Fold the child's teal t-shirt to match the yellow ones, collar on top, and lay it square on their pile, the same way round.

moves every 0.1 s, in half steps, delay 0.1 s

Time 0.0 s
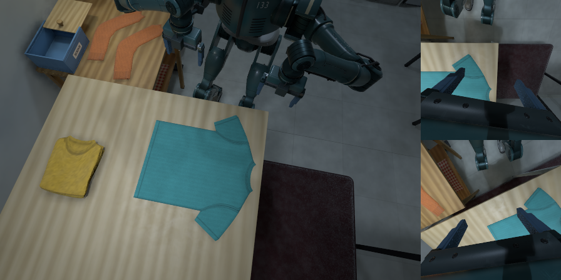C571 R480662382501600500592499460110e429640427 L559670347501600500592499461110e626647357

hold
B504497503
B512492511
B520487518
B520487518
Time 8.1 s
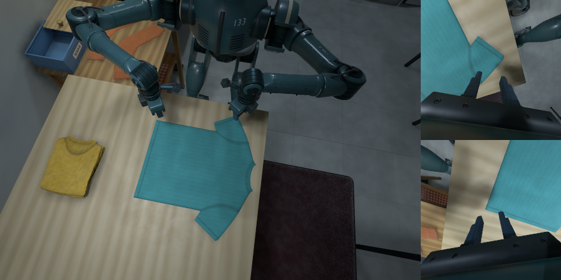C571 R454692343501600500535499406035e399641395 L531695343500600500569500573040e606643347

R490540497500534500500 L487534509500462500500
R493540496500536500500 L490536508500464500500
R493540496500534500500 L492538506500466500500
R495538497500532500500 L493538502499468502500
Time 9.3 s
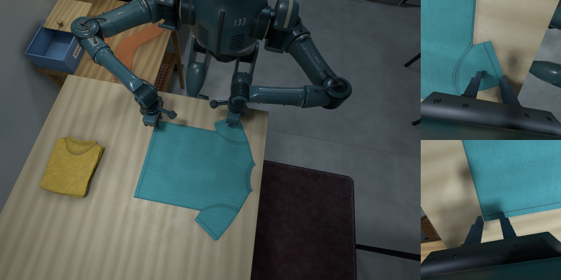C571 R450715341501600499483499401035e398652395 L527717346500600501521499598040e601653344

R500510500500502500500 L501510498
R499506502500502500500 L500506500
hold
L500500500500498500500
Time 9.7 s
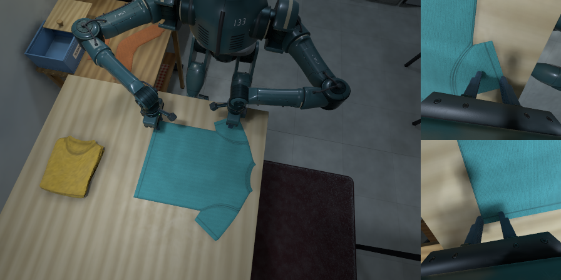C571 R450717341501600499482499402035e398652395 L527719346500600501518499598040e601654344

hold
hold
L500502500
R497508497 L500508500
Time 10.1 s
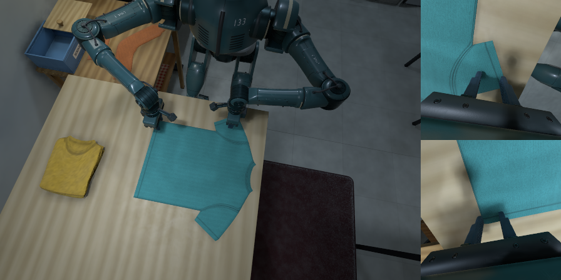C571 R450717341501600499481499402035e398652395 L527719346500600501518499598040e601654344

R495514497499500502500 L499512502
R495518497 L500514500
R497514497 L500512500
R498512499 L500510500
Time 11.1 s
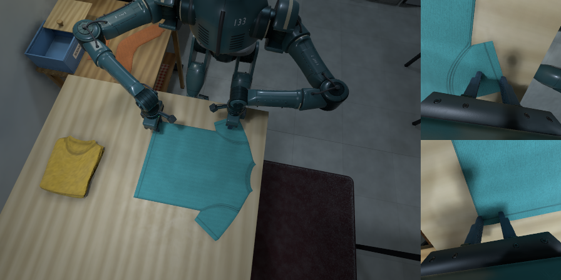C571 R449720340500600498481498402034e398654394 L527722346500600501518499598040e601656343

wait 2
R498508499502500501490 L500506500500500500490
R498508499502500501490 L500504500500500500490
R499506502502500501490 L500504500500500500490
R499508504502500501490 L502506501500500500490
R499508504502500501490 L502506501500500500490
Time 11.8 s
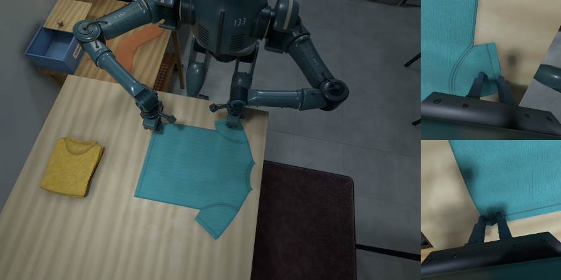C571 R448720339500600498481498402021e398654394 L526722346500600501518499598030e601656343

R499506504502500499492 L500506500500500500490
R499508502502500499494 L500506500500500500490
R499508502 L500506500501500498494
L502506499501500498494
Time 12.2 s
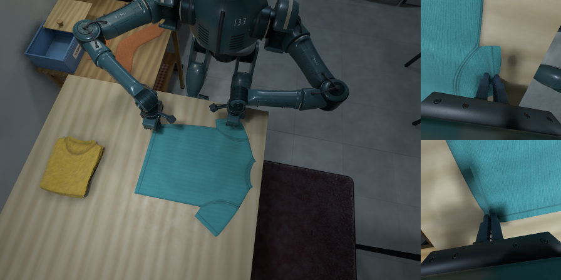C571 R448720340501600499481499402004e398654394 L526722346499600500518500598011e601656343

hold
hold
R499506502
L502506501500500500490
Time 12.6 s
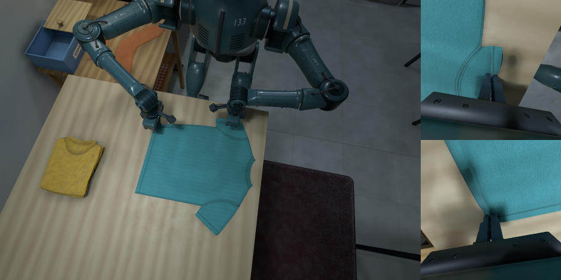C571 R448720340500600499481499402004e398654394 L526722346500600500518500598004e601656343

hold
R499508502
R499508502500500500500
hold
hold
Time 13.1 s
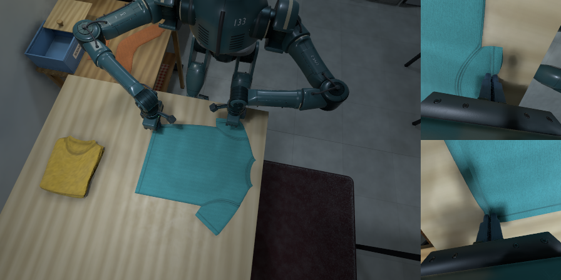C571 R448720340500600498481499402004e398654395 L526722346499600500518500598004e601656343

hold
hold
R499506502
hold
R499508502
hold
hold
hold
hold
hold
R499506502
hold
R499508502
hold
hold
hold
hold
hold
hold
hold
R499506502
hold
R499508502
hold
hold
hold
hold
hold
hold
hold
hold
R499506502
hold
R499508502
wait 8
R499506502
hold
hold
R499508502
hold
hold
R501506504 L501506502
R502504509504500501500 L503502505502500499500
R502502515506500500500 L503496511505502497500
R503498521507500498500 L504490516505502497500
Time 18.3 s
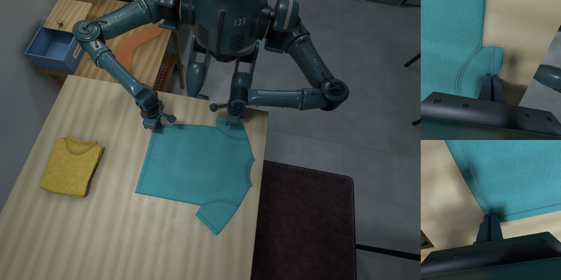C571 R449720340500600499481499402004e398654395 L527722346500600501518499598004e601656343

R505494528509500498500 L505484522507500498500
R506492533509500498500 L507482529509500498500
R509494537509500498500 L508486533509500498500
R508496541511502499500 L507492537509500498500
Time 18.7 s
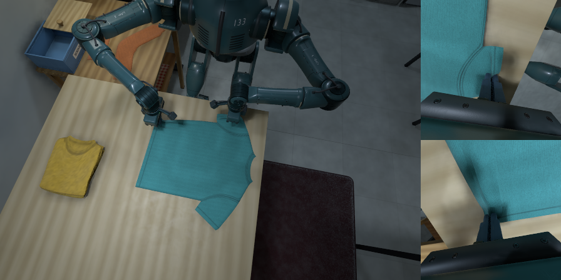C571 R450719346501600504481505402003e397654396 L528719351501600506518494598004e602655344

R509498544511500497500 L506494539511500497500
R509498544511500497500 L508494539511500497500
R509500544511500499500 L508494541511500499500
R507500543511500499500 L509496544511500499500
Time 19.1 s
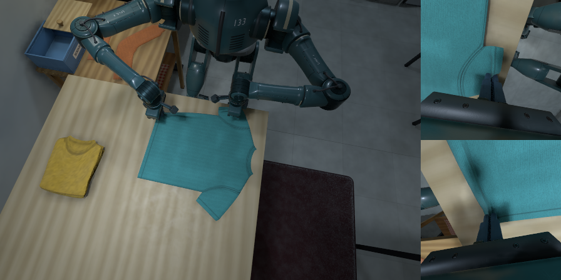C571 R451718354503599512481512403003e395654398 L529717359503599513518487598004e602655344

R507500543511500499500 L509496544511500499500
R507498543509500498500 L509496544511500497500
R510498542509500498500 L508498541511500497500
R508500539509500498500e496496509 L506500539511500499500e498498499
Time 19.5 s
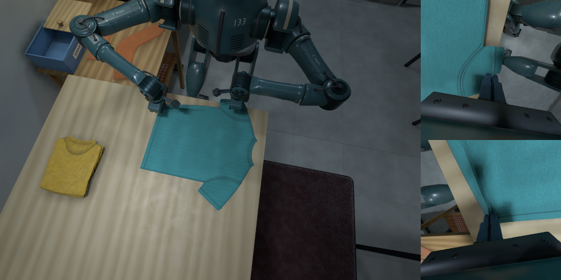C571 R453718364504598518481519404003e394654401 L531716368504598520518480596004e603656344

R506500533509500498500 L506500533508500500500
R504500524507500498500 L507500527506500500500
R504500516 L504500518
R503500511 L501498511502500499500
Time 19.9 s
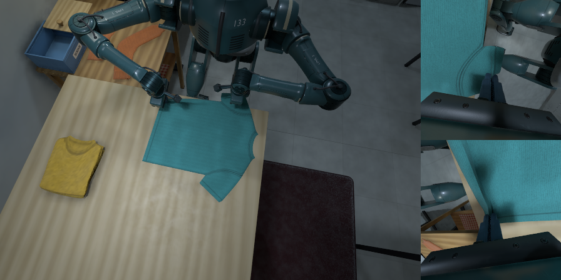C571 R454718370505597524482525405003e393654403 L532716375505597525517474595004e603656344

R501498504502500501500 L500494500502500499500
R499496498504500499500 L498486491502500499500
R498494491506500500500 L495474478504500499500
R498490491507500498500 L494466467509500498500
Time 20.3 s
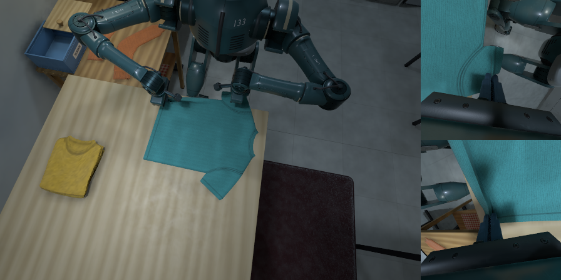C571 R455718372506596526482526405003e393654403 L532714375505596527517472595004e603655344

R499490489509500498500 L491464456511500499500
R499490487509500498500 L490466450509500498500
R498492483511500499500 L489470446509500498500
R496494482511500499500 L488474445509500498500
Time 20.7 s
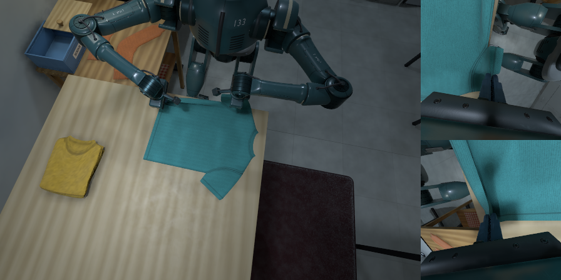C571 R454716369507595531482532407003e394654400 L531707367506594533517466593004e602653344

R496496484509500498500 L488482445509500498500
R495498486509500498500 L489486447509500498500
R499498489 L494492461
R500500492504500499500 L496498476502502499500
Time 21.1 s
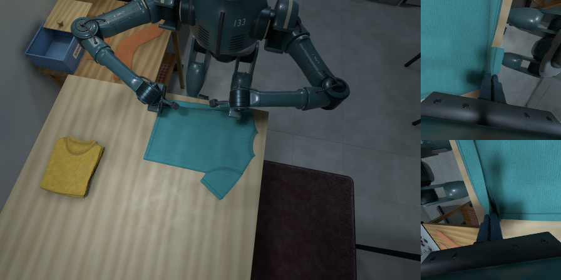C571 R453715366508592538482539410003e396654397 L528703356507592540516460590004e599652343

R499500496 L497500489
hold
hold
hold
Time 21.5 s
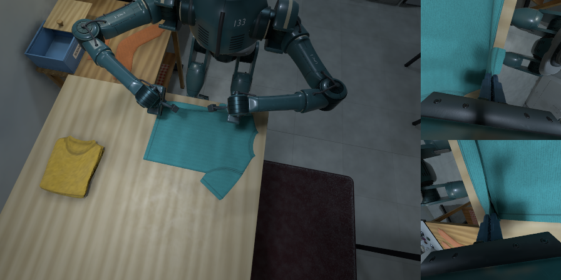C571 R453715365509591540483541410003e397654396 L528702352508591540517459590004e597653342

hold
L499500496502498501500
R499500498502500501500 L497500489
R499500496504500499500 L495502478506500500500
R497500495507500498500 L494504469509500498500
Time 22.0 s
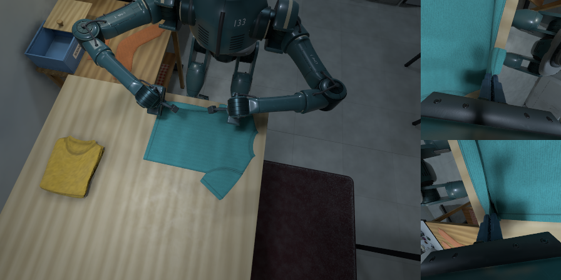C571 R453715364509591540483541411003e397654396 L527702351508591541516458589004e597653342

R498502493509500498500 L492508461511500499500e477504492
R499502489511500499500 L489512456511500499500
R499502489513500499500 L489518454511500499500
R498506491513500497500 L491522456511500497500
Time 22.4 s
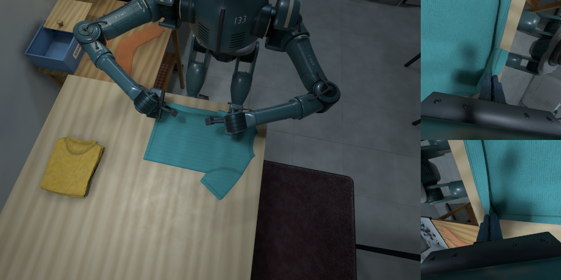C571 R453715363510588547483548414003e398653393 L525704342509587549516450585004e592654340

R496502491511500497500 L490522458511500497500
R498504491511498497500 L490526460511500497500
R498506491513500499500 L491534463513500497500e460510494
R498508491513500499500 L492538467511500499500e462504496
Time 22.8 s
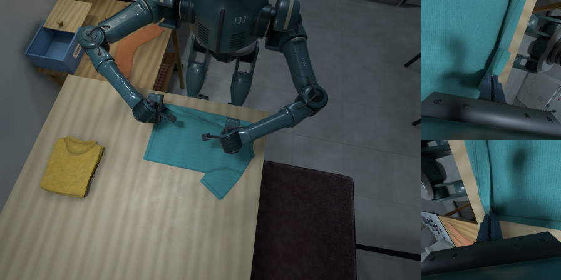C571 R452716361511583554485556418003e401655390 L523709334511582556514443581004e585658339

R498504493509500498500 L493534471509500498500
R499502496507500498500 L495528480506500500500
R499508498506500500500 L497526487504500499500
L498514491502500499500
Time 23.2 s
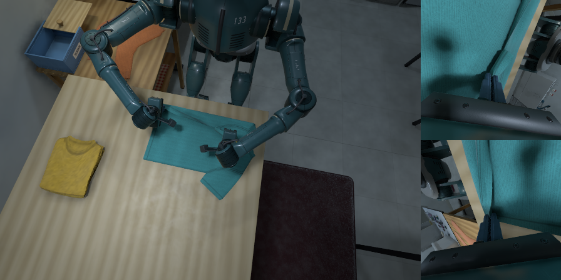C571 R452717360512579560485561422003e404657388 L522716328511578562514437577004e577660338

hold
R500500500
hold
hold
R501496502501500498527 L501496502500500500531
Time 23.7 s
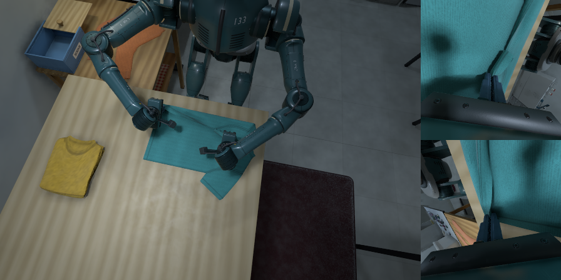C571 R452717359512579560485562423003e404658387 L522717328512577562514437576004e575661338

R502492507 L502492507
R502488509500500500500 L502488509
R502488509 L500486508
R501490504 L499488504
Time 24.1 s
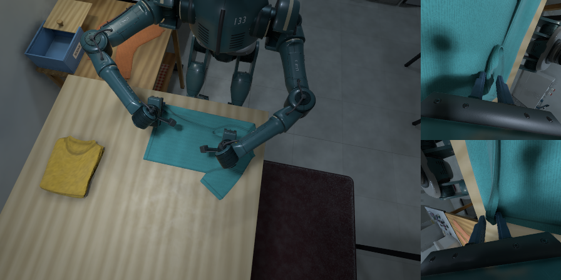C571 R452715361512579560485562423028e403657388 L523716329512578562513437576029e576660338

R501492498 L500492500e500488500
R499490496 L499494496
R500490494498500501500e501496496 L500492494498500501500e498480499
R499484489494500500500 L498484491495500503500
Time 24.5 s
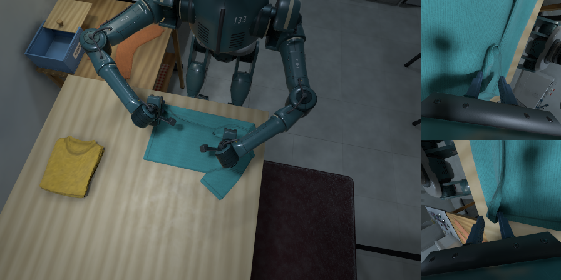C571 R452713360512579560485561422030e403656388 L522714329511578562514437577035e576657338

R496474484489500501500 L498476485491500502500
R494470476487500503500 L495472478489500501500
R494470467482500504500 L495472472485500502500
R492476459478500505500 L495476465480500505500
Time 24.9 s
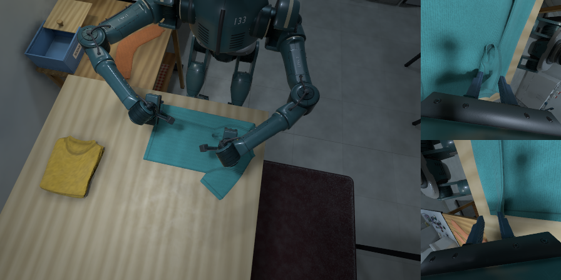C571 R451708356511584554484555418030e403653388 L522709325510582557514442580035e576654338

R492480452476500506500 L494482461474500506500
R491484448474500506500 L493486455472500505500
R489486447472498505500 L494486453472500505500
R486488445472498505500 L495488449472498505500
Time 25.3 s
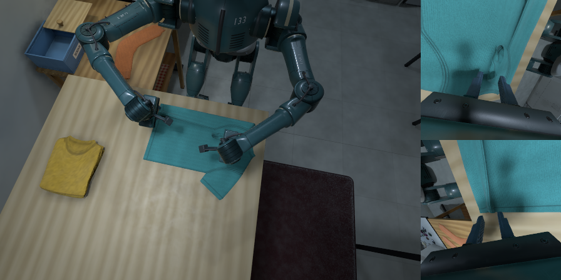C571 R450704346508592538482539409030e404650388 L520705316507591541516459590035e577649338

R486490443474500506500 L493490448472500505500
R487492439474500504500 L494492445472500505500
R486492436472500503500e505486495 L494492445471500507500
R485494438474500506500 L496494445474500506500
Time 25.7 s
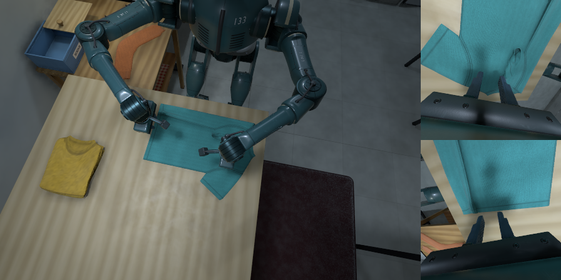C571 R447702334505598519482520404030e404647387 L519703305504598521517478596035e577646338

R485496440476500506500 L497496448476500504500
R488500449481500503500 L495500455481500503500
R490498458485500502500 L497500464482500504500
R493498473489500501500 L498500475487500503500
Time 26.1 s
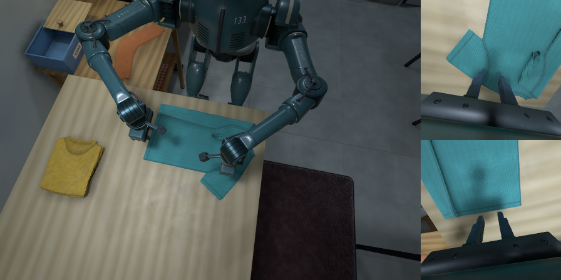C571 R444701321502600503482503402030e406646385 L518703294500600504518496598035e577644338

R496500482494500500500 L500500484
L500500492498500501500
R499502498 L499500498
hold
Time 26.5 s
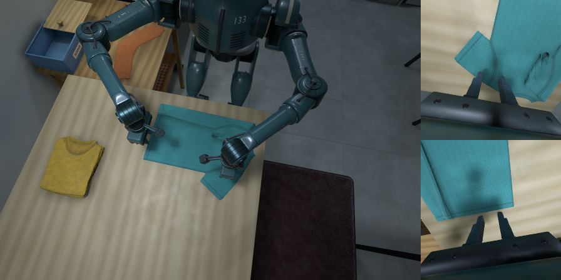C571 R443701319502600500482500402030e407646385 L518703291500600501518499598035e577644338

R500500500
Re500508500 L499500502e499508502
L501500511
L503500521
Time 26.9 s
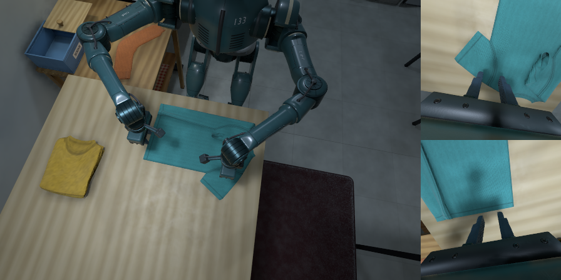C571 R443701319502600500482500402030e407646385 L518703292499600501518499598035e577644338

R499496498498500501500 L504496538
R499502498 L506502557
R499504498 L507504576
R499502496 L508504589
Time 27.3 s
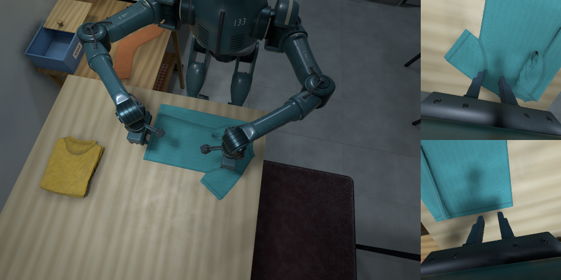C571 R443701319501600499482499402030e407647385 L519703301499600501518500598035e583644339

R499502496 L509506593501500498500
R499502496 L511510592
R500504494 L514514590
R500504492 L514516590
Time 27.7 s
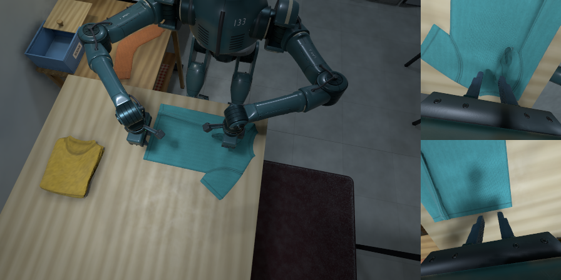C571 R443701318501600499482499402030e407647385 L521704320500600500518500598035e592643341

R498504491 L514528590e525500509
R496504493 L515538587
R498506491 L510544563
R499506489 L505544535
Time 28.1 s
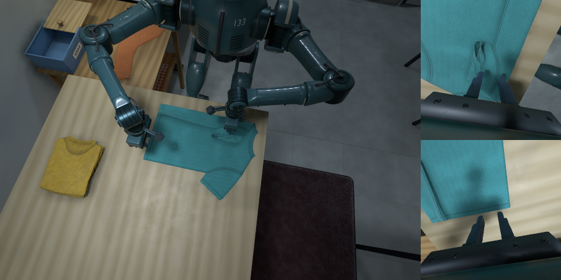C571 R442702316501600499482499402030e408648384 L524710339500600500518500598035e598643343

R497508489 L503538513
R496508491 L501526502
R498508491 L501512498
R499506489 L499504496
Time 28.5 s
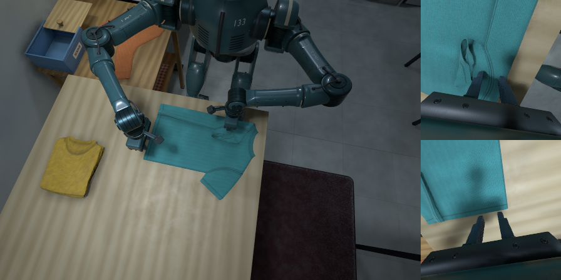C571 R442704314501600499482499402030e409649383 L524717341500600501518499598035e598647343

R498508491 L498502493
R498508491 L499502489
R500508492 L498502483
R500508492 L497502481
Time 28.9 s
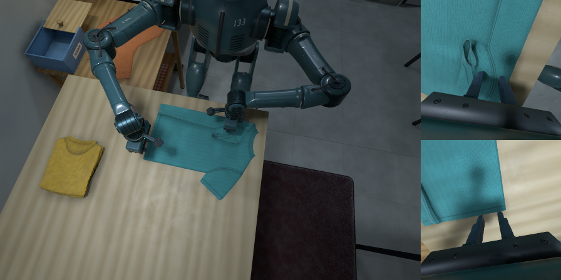C571 R442705312501600499482499402030e411650381 L524718339500600501518499598035e598648343

R498508493 L495502478
R498508493 L494500474
R500508494 L495500472
R499510496 L494500474
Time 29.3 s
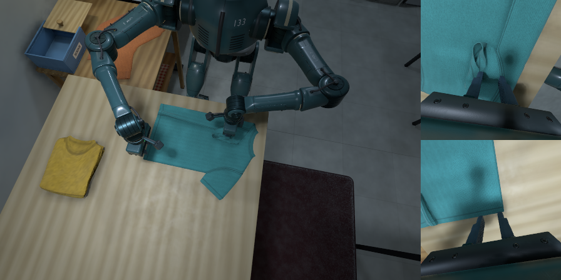C571 R442707311501600499482499402030e412650380 L523718334500600501518499598035e597648342

R497510495499502502500 L493502473
R497508495 L493502471
R499508496 L493502471
R501510496 L494500469
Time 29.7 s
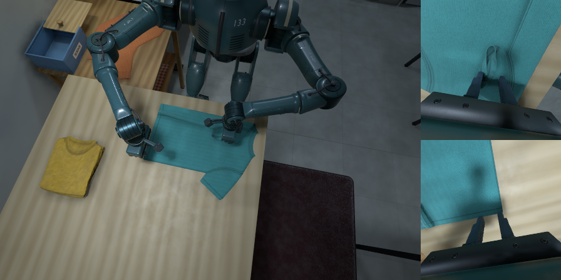C571 R441709310500600499481499402030e412651380 L522718329500600501518499598035e595649342

R499510496 L492500467
R499510498 L491500464
R499510498 L489500462
R499512498 L491498456
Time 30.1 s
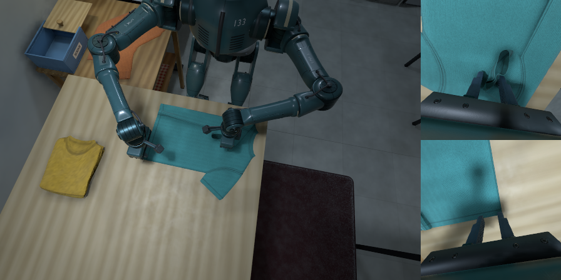C571 R441711309500600499481499402030e413652379 L520718321500600501518499598035e592650341

R499512496 L493492447e479496494
R501512498 L492488436
R501510498 L493484426
R499510498 L494484422
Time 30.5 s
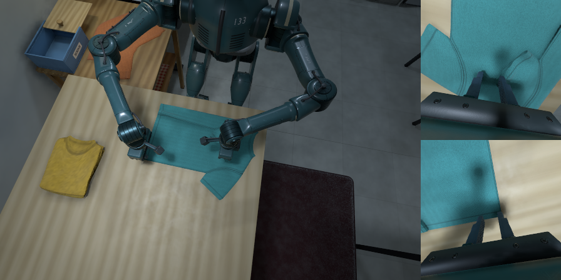C571 R441713308500600499481499402030e414653379 L518716309500600501518499598035e587649339

R499506498 L494488422
R500506500 L495496426
R500508500 L495502431
R500506500 L494504430
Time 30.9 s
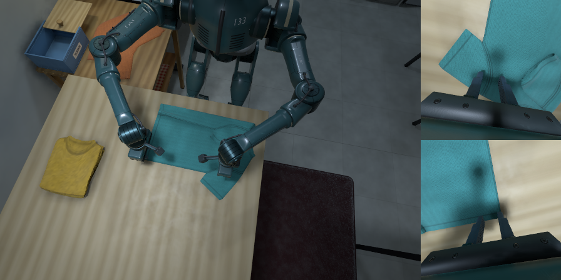C571 R441715308500600499481499402030e414654378 L517715293500600501518499598035e578651338

R501506498 L494510436
L494512445
R500504500 L497510456
R500502500 L497510466
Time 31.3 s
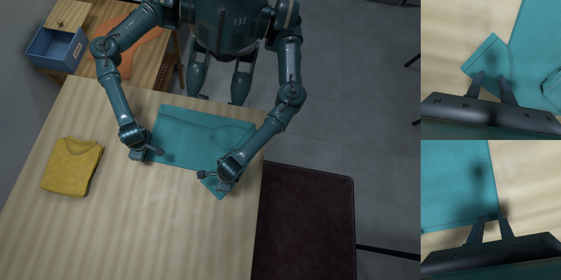C571 R441716308500600499481499402030e414654378 L516716281500600501518499598035e566654338

R500502500 L498508477
R502502501 L498506485
hold
R500500500
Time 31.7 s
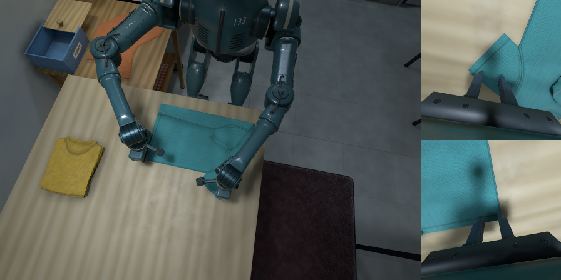C571 R441717308500600499481499402030e414654378 L516718277500600501518499598035e558656339

hold
hold
R500502500 L500502500
R498508499 L501510498
R498516499501498498500 L501518496
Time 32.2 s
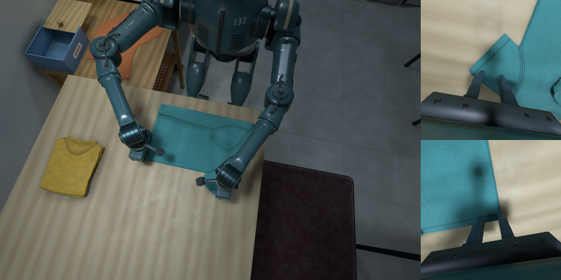C571 R441717308500600499481499402030e414655378 L516718276500600501518499598035e557656339

R499518498 L499520498
R499514498 L498518499
R498512499 L500514500
R498510501 L501510498
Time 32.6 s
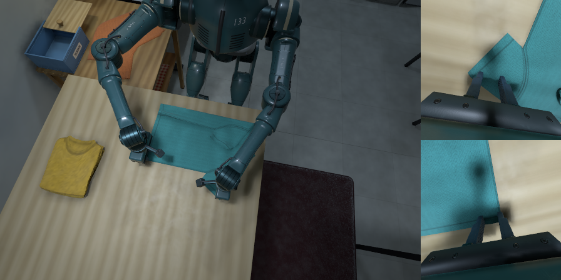C571 R441720307501600499482499402030e414656378 L516722276500600501518499598035e556658339

R498510499
hold
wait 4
R498508501
hold
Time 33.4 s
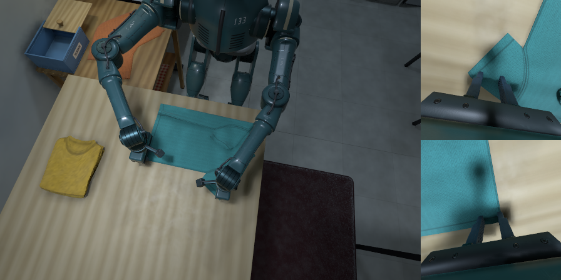C571 R441720307501600499482499402030e415657378 L516722276500600501518499598035e555659339

hold
R498508499500500500490 L500508500500500500490
R498508499500500500490 L500508500500500500490
R498508499500500500490 L500508500500500500490
